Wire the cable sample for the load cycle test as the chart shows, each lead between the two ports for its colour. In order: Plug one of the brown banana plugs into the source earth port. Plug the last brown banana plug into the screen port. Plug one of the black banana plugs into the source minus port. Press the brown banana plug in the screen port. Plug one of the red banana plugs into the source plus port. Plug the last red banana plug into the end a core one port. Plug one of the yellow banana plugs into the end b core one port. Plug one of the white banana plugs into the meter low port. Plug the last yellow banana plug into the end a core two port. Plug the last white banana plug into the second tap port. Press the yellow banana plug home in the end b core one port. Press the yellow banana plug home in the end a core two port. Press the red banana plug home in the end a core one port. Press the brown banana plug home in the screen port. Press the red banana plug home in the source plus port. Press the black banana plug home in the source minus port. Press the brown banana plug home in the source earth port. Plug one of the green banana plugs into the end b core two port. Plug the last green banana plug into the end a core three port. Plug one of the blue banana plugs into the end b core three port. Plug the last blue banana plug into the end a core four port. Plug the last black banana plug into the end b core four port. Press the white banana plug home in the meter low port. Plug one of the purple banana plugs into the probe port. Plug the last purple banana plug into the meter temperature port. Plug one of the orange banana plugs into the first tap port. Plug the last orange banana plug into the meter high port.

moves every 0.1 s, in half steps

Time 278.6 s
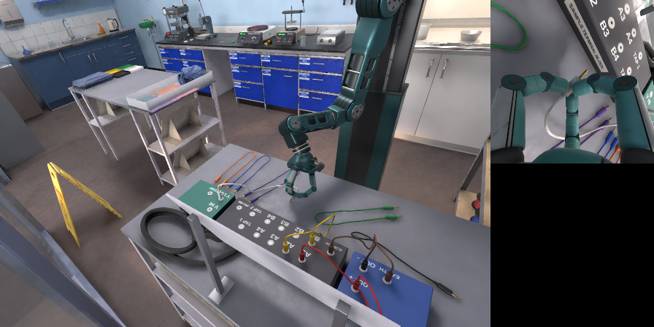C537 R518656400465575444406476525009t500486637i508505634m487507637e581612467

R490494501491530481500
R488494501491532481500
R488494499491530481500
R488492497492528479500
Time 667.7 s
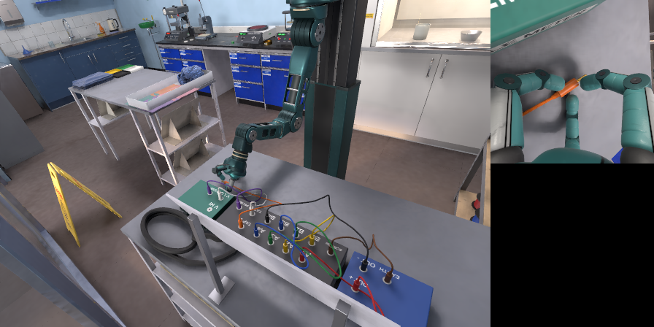C537 R456669442454586522504477597024t500480637i518510637m483510637e529632491

hold
R502502496502516500500t500503500i497498500m502499500
R505502492504528498500t500505500i495497500m505497500
R505502492504520498500t500505500
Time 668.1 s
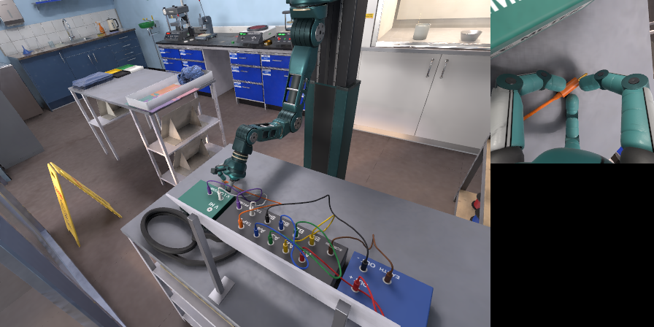C537 R457670442457586528514475596019t500482637i516509637m485509637e528631488

Rt500504500i495497500m505497500
Rt500500499i499499499m501499499
Rt500501498i497498497m503498497
Rt500502498i497498497m504498496
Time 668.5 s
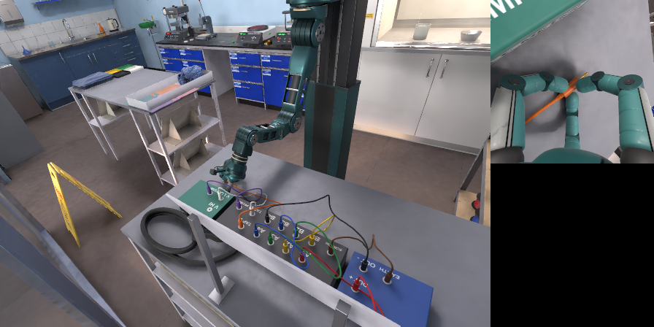C537 R457670441458586530517474595012t500485636i512507636m488507637e528631488

Rt500502499i498499499m503498498
Rm502499499
hold
R500498500
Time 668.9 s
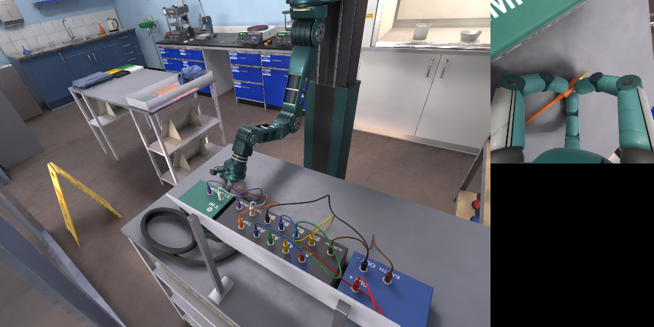C537 R457670441458586530516474595011t500485636i511506634m488507636e528631488

R500492500m503498498
R500486500i499499500
R500482500
R500480502
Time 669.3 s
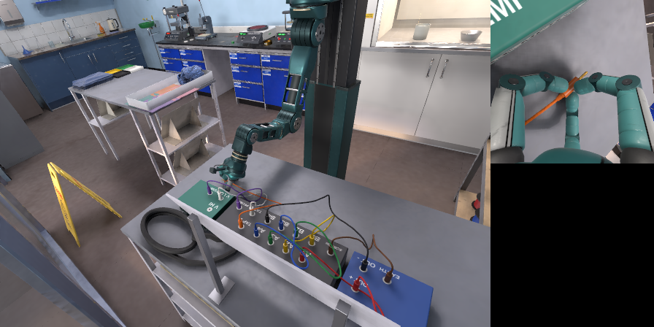C537 R457667441458586530516474595011t500485636i510506635m488507636e527630487

R500474502
R500472500
R500480500
R500494500
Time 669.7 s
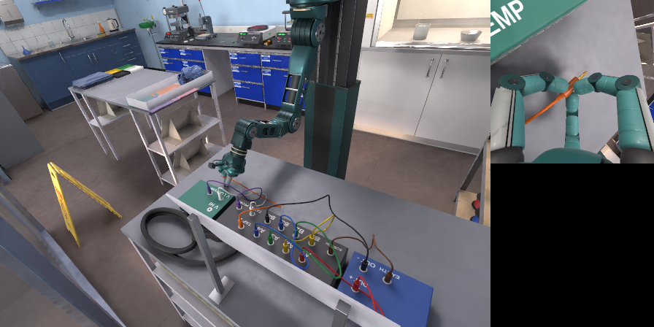C537 R457662442458586530516474595010t500485636i510506635m488507636e527630486

hold
hold
R500480500
R502458502500500498500
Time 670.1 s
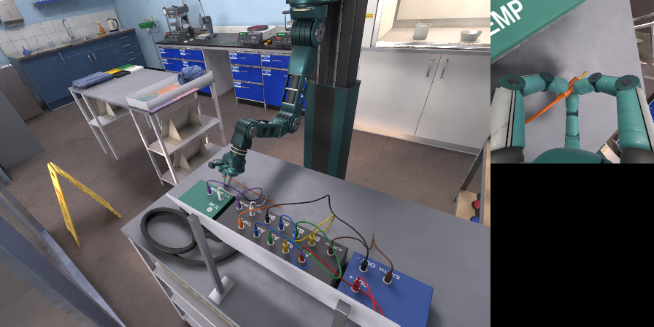C537 R457662442458586530516474595010t500485636i510506635m488507636e526630486

R504434502493500491500
R502418498487500485500
R499412490481500480500
R496416480480500478500t500503499i499499499m503497498
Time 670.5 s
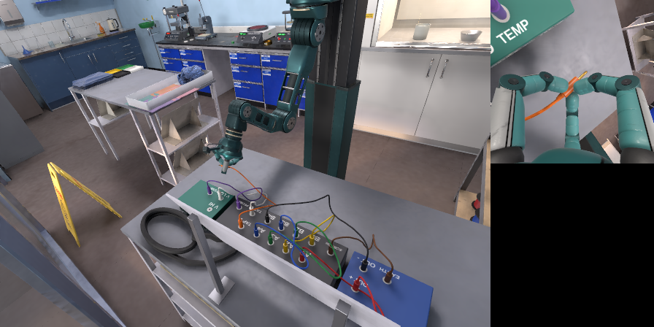C537 R458647441464590524514480597010t500485636i510506635m488507636e519626482

R493422465478502476500i499499499m504497498
R490430451478504474500i499498499m504496498
R485444437476504472500t500502499i501500500m503497498
R480456428476504474500i501500501m503497498
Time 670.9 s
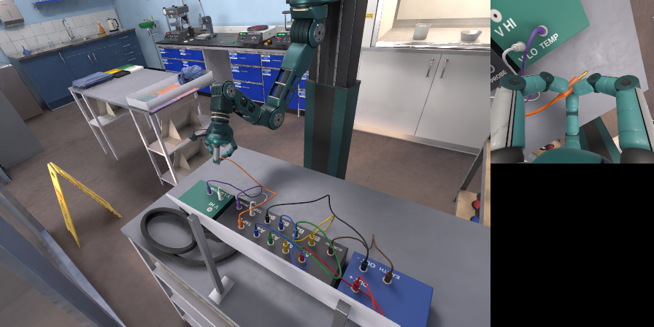C537 R456630430484599506514496599009t500485636i509505634m488507637e506616475

R478470422476506476500i501500501m503497498
R476480420476508476500i499500500m503497497
R476492418476510476500t500503498m503496496
R476500418476510476500m504496496
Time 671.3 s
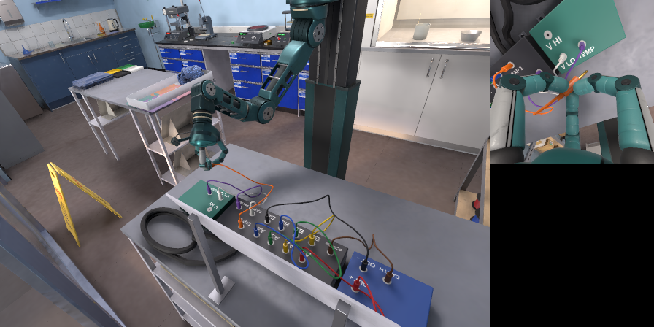C537 R451626413502599490520510598009t500485636i509505634m488507637e497605470

R480510426476510476500m504496496
R481518434476512476500m504496497
R484528447476514478500m504496497
R485532457476514478500m504496497
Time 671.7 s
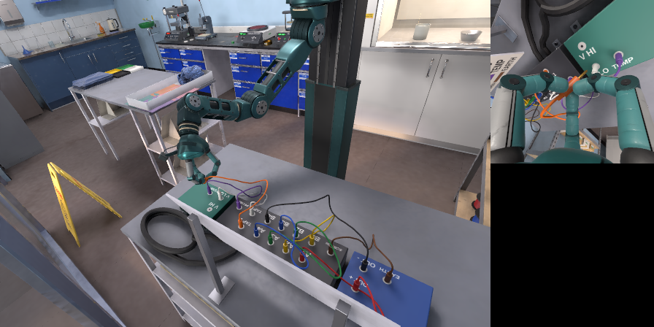C537 R448629398519594473531521593009t500485636i509505634m488507637e493598468

R488534471476516476500m503496497
R491534483476518476500m503496497
R494538494478516478500m503496497
R496540500478514478500t500502499i501500501m502497498
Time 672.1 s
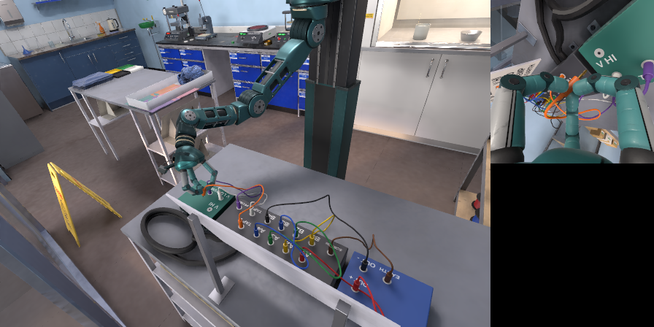C537 R446635393530585456544528585009t500485636i509505634m488507637e491599471

R498546506481514480500m502497498
R499552508487512485500m502497498
R502548506493508491500m502497498
R504544504m502497498
